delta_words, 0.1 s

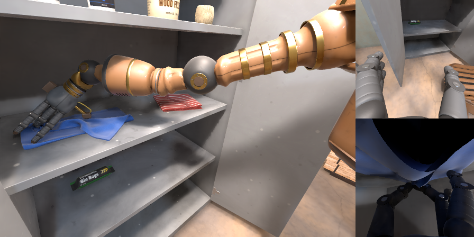R -424 282 465, -69 66 -29, 34 -5 -94, 1, tips 0 -13 145, 23 75 146, 0 5 143, -23 75 146. L 20 431 -207, -38 42 83, 91 1 42, 126, tips 0 76 145, 23 -74 147, 0 -74 147, -23 -74 147. Camera 1074, 3 46 89, 100 -7 0

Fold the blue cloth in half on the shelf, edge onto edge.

R down 1 near 1 tipaway 0 close 1t500515493i500502499m500485493r500502499 L right 0
